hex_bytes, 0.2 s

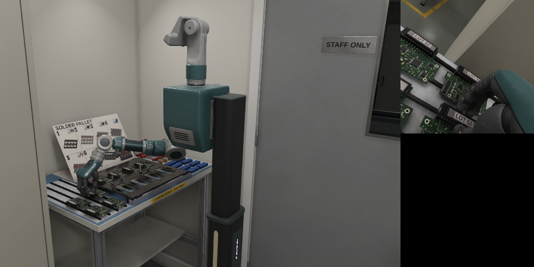R -467 631 1353, 0 100 0, -59 0 -81, 16, tips 15 29 124, 25 59 126, 6 60 125, -10 40 61, -21 40 55. Base. Camera 669, 1 26 97, 100 -2 0

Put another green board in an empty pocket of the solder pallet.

8327AF6C1800800800FCB8008008008008008008008008008017FF7EE7FF80D7F7800800800
